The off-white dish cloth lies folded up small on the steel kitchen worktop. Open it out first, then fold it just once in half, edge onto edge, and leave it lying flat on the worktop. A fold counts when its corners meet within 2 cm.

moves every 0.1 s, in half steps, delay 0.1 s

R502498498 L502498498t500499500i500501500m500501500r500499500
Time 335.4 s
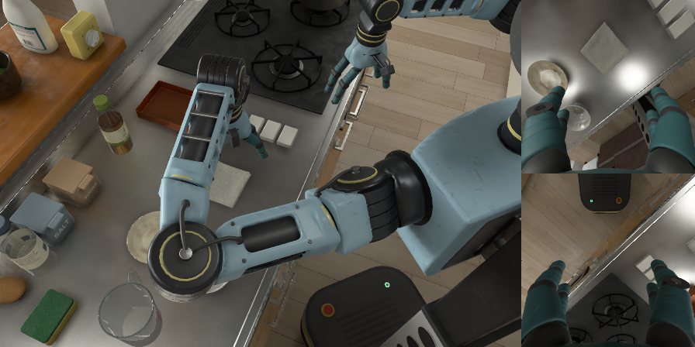C556 R557672427500600500407500463112t519434631i519566631m481566631r481434631e632627438 L485673377500600500593500537112t519566631i519434631m481434631r481566631e477628302

L502508504500494500500t500488500i500512500m500512500r500488500
L499524514500486500500
L499546528500474500500t500489500i500511500m500511500r500489500
L496564540500464500500t500489500i500511500m500511500r500489500
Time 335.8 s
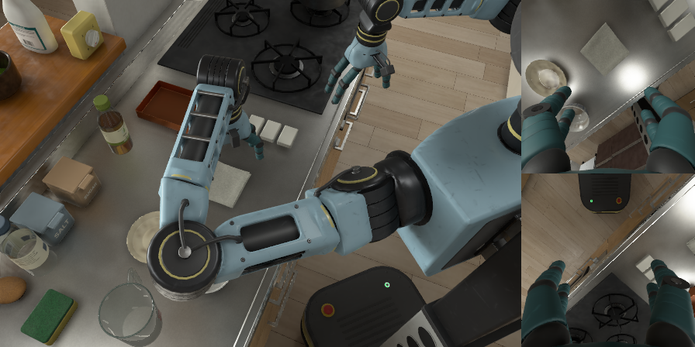C556 R557672426500600500407500463112t519434631i519566631m481566631r481434631e632627438 L485676379500600500590500543093t519554631i519445631m481445631r481555631e476630304

L494576550500456500500t500489500i500511500m500511500r500489500
L493582554502452502500t500489500i500511500m500511500r500489500
L493584554502452502500t500489500i500511500m500511500r500489500
R504500498 L493586554502450502500t500489500i500511500m500511500r500489500
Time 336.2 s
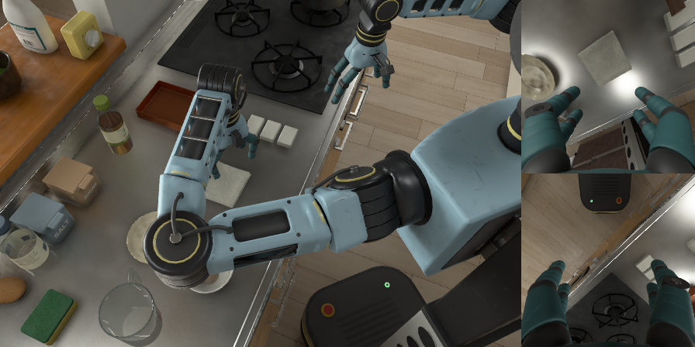C556 R557672427500600500407500463112t519434631i519566631m481566631r481434631e632627438 L483688387501600499578500563067t519541631i519457631m481457631r481543631e473639311

L493586554502450502500t500490500i500511500m500511500r500489500
L493586556502450502500t500495500i500505500m500505500r500495500
L493584554502452502500t500497500i500505500m500505500r500495500
L493580552502454502500t500497499i500504499m500504499r500496499
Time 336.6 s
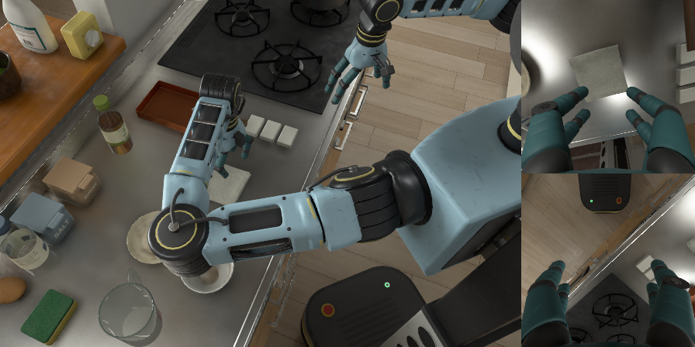C556 R557672427500600500407500463112t519434631i519566631m481566631r481434631e632627438 L482702395501600500559500581050t519532631i519466632m481466632r481534632e473649320

L496570544502460502500t500492498i500511498m500511498r500489498
L496558536502466502500t500497499i500505499m500505499r500495499
L499540524502476502500t500502500i500499500m500499500r500501500
L499522514t500504501
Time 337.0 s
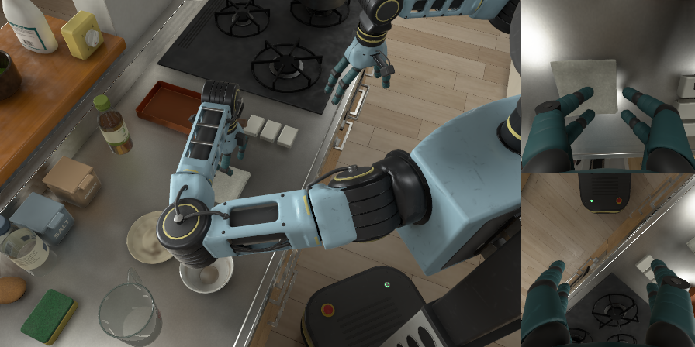C556 R557672427500600500407500463112t519434631i519566631m481566631r481434631e632627438 L481712402500600500542500591039t519528630i519472630m481472630r481528630e474655325

Li500497501m500497501r500503501
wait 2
L502498500500500500500
hold
L502500498
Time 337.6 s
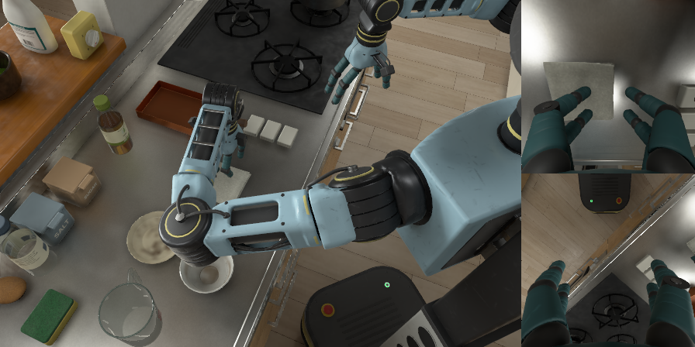C556 R557672427500600500407500463112t519434631i519566631m481566631r481434631e632627438 L480713402500600500539500592045t519531631i519469631m481469631r481531631e474656326

L504502498
L504506496
L506508496
L506510496
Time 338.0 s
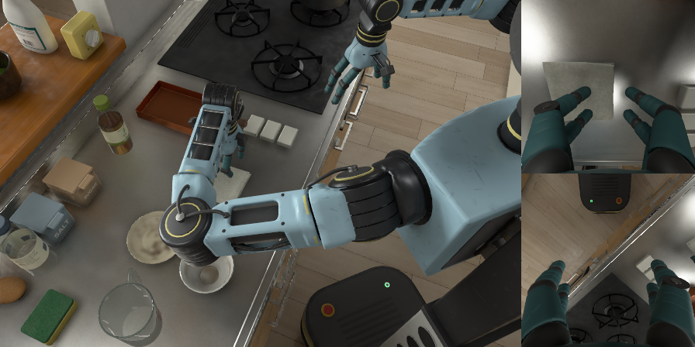C556 R557672427500600500407500463112t519434631i519566631m481566631r481434631e632627438 L481714402500600500539500592045t519531631i519469631m481469631r481531631e474656326

L506512496
L506512498
L504512498
L504510498
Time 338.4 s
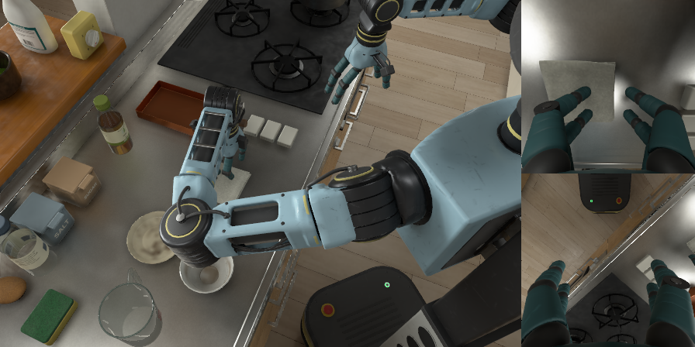C556 R557672427500600500407500463112t519434631i519566631m481566631r481434631e632627438 L481716402500600500539500592045t519531631i519469631m481469631r481531631e474657326

L504510498
L504510498
L502508498
L502506498
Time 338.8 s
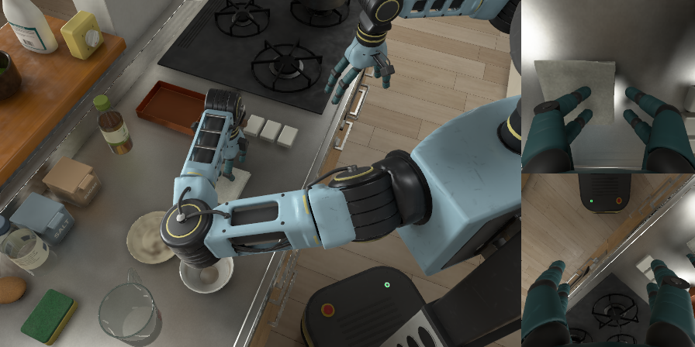C556 R557672427500600500407500463112t519434631i519566631m481566631r481434631e632627438 L481717402500600500539500592045t519531631i519469631m481469631r481531631e474658326

hold
L502502498
L502502498
hold
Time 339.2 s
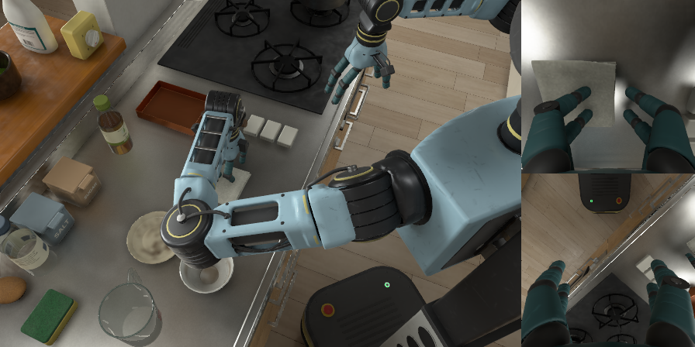C556 R557672427500600500407500463112t519434631i519566631m481566631r481434631e632627438 L481718402500600500539500592045t519531631i519469631m481469631r481531631e475658326

L502502498
hold
L502502500
hold
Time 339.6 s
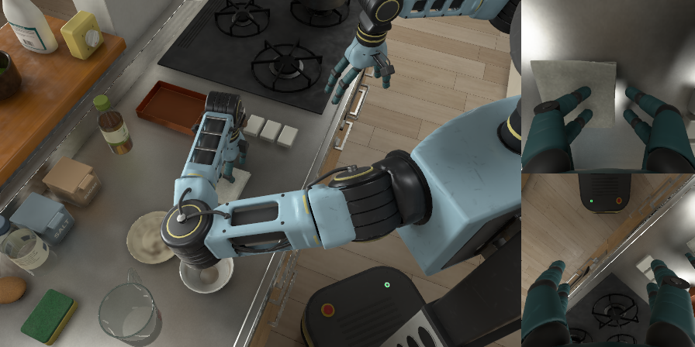C556 R557672427500600500407500463112t519434631i519566631m481566631r481434631e632627438 L481719402500600500539500592045t519531631i519469631m481469631r481531631e475658326

L502502500
hold
L502504498
L502498498
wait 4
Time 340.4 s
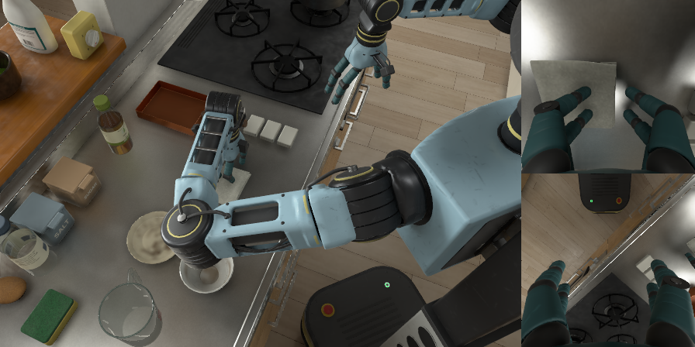C556 R557672427500600500407500463112t519434631i519566631m481566631r481434631e632627438 L481719402500600500539500592045t519531631i519470631m481469631r481531631e475658326

Li500500499m500500499
hold
hold
hold
Li500500501m500500501
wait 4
L504498498
hold
hold
hold
Lt500495500i500505500m500505500r500496500
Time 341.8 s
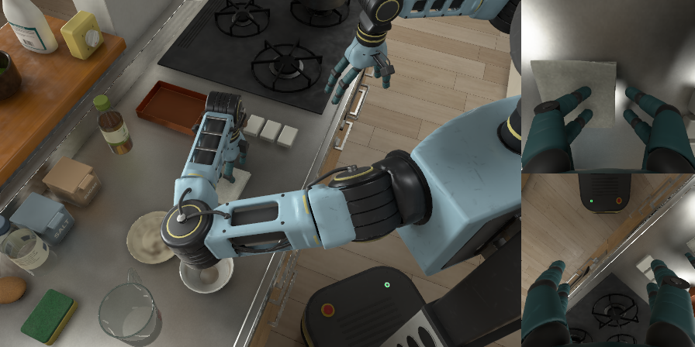C556 R557672427500600500407500463112t519434631i519566631m481566631r481434631e632627438 L481719402500600500539500592045t519531631i519470631m481470631r481531631e475658326

Lt500492500r500495500
Lt500492500i500505500m500505500r500495500
Lt500493500i500505500m500505500r500495500
Li500505500m500505500r500495500
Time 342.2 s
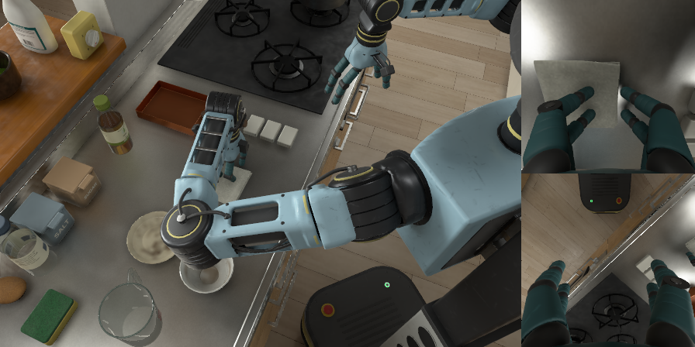C556 R557672427500600500407500463112t519434631i519566631m481566631r481434631e632627438 L482719402500600500539500592031t519522631i519475631m481475631r481526631e475658326

Li500505500m500505500r500495500
Li500504500m500504500r500496500
hold
hold
hold
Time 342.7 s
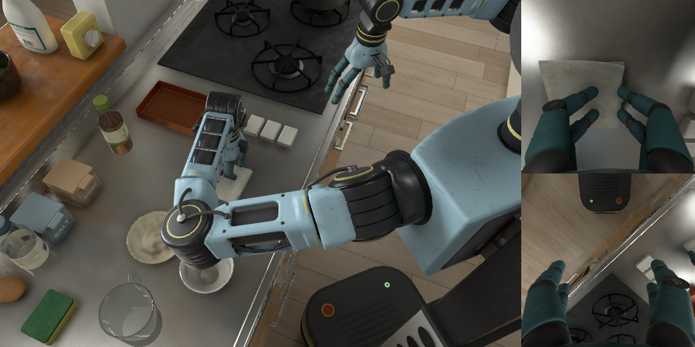C556 R557672427500600500407500463112t519434631i519566631m481566631r481434631e632627438 L482719402500600500539500592023t519520631i519480631m481480631r481520631e475658326

Lt500494500i500504500m500504500r500496500
Lt500495501i500503501m500503501r500497501
Lt500495501i500503501m500503501r500497501
Lt500493500i500503501m500503501r500497501
Lt500493499i500504500m500504500r500496500
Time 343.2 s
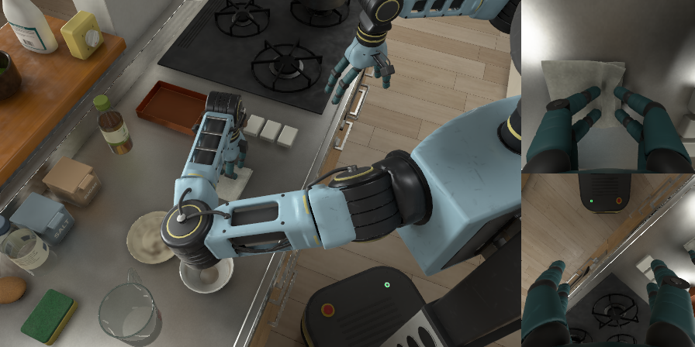C556 R557672427500600500407500463112t519434631i519566631m481566631r481434631e632627438 L482719402500600500539500592015t519514632i519483632m481483632r481517632e475658326

Li500505500m500505500r500495500
Li500505499m500505499r500495499
Li500505499m500505499r500494499
Li500506499m500506499r500494499
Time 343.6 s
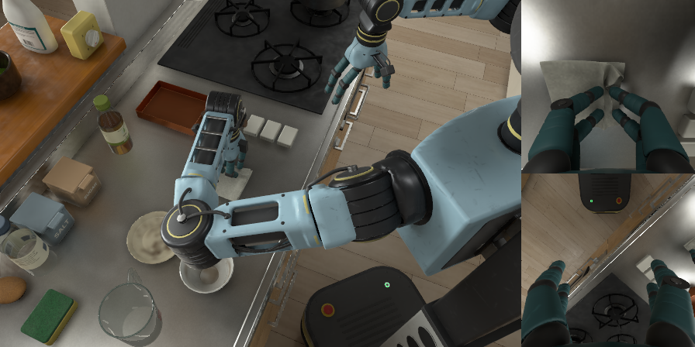C556 R557672427500600500407500463112t519434631i519566631m481566631r481434631e632627438 L482719402500600500539500592005t519509631i519487632m481488632r481513632e475658326

hold
hold
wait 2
L504492502498498500500
L506486508
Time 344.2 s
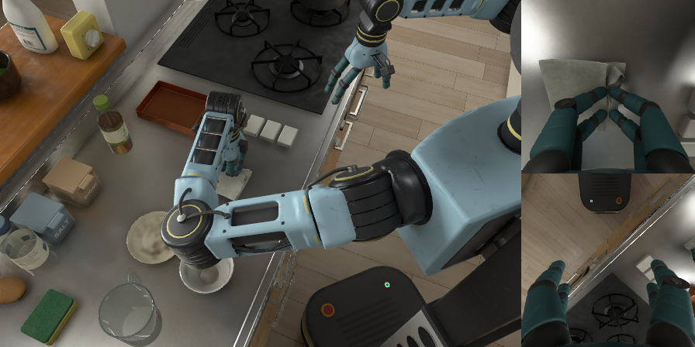C556 R557672427500600500407500463112t519434631i519566631m481566631r481434631e632627438 L482718402500600500539500592001t519509631i519491631m481491631r481509632e475658326

L511478521
L515472531
L518468541
L518468541
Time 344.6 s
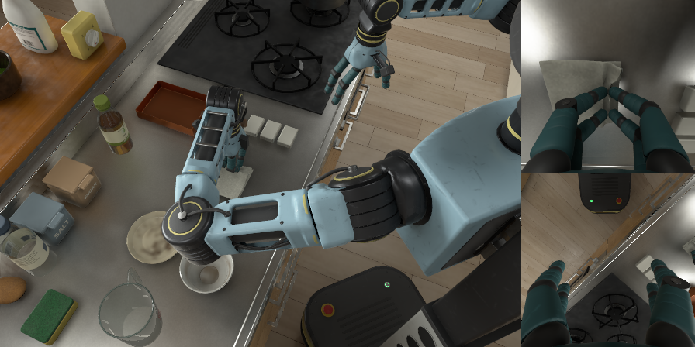C556 R557672427500600500407500463112t519434631i519566631m481566631r481434631e632627438 L483715405500600499539501592000t519508631i519492631m481492631r481508631e475659330

L511464523
L502458498502500500500
L491452474508500496500
L484454457514500495500
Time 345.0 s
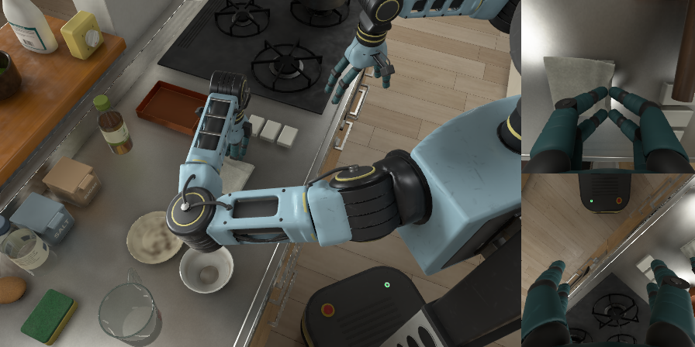C556 R557672427500600500407500463112t519434631i519566631m481566631r481434631e632627438 L484710408500600500539500592000t519508631i519492631m481492631r481508631e475658331

L484462455514500493500
L490474467510500494500
L497486482506500496500
hold
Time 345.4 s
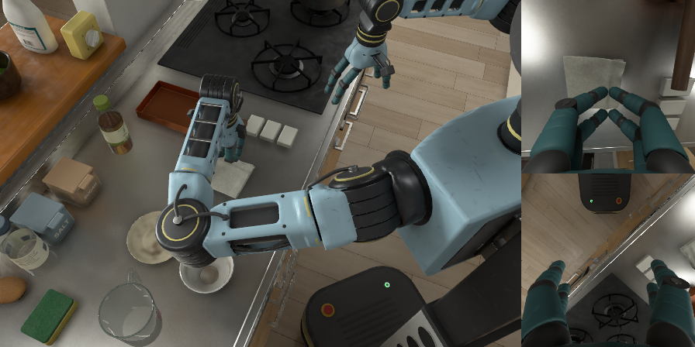C556 R557672426500600500407500463112t519434631i519566631m481566631r481434631e632627438 L481705403503600507538492592000t519508631i519492631m481492631r481508631e473652322

hold
hold
hold
L504506502498500502500t500508500i500492500m500492500r500508500
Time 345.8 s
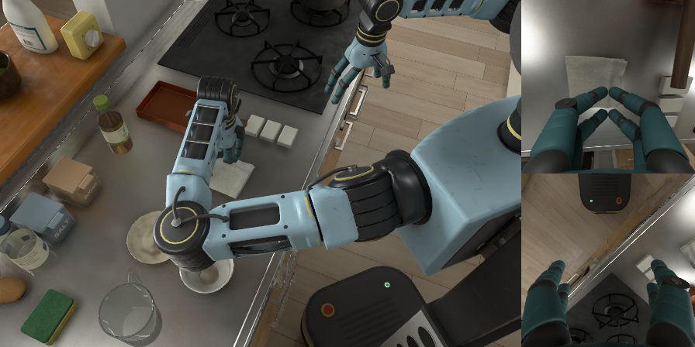C556 R557672427500600500407500463112t519434631i519566631m481566631r481434631e632627438 L481704402504600508538492592000t519508631i519492631m481492631r481508631e473652322

L508516508496500502500t500520500i500480500m500480500r500520500
L509528514494500504500t500521500i500479500m500478500r500521500
L511536519494500504500
L513540521492502506500
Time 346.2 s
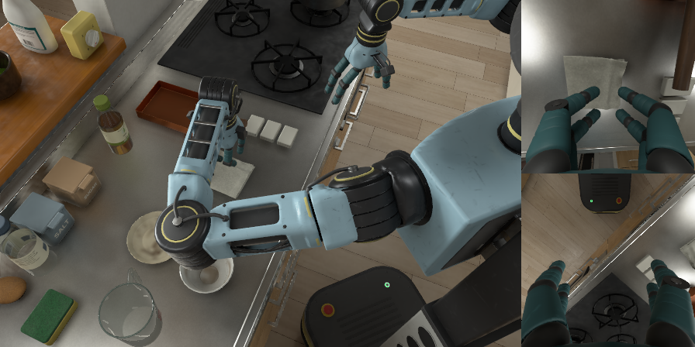C556 R557672427500600500407500463112t519434631i519566631m481566631r481434631e632627438 L482707404503600505538494592036t519527631i519475632m481475632r481525632e474655325

L513538519492502506500
L511534517
L509526512496500504500
L508516508
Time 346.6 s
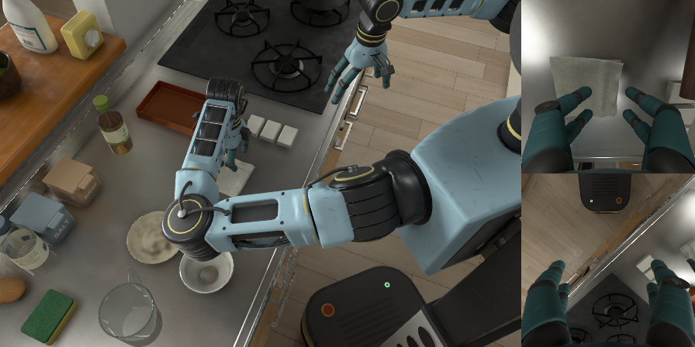C556 R557672427500600500407500463112t519434631i519566631m481566631r481434631e632627438 L483713407501600501539499592044t519531631i519470631m481469631r481530632e475659330

L504508504498500502500
hold
hold
hold
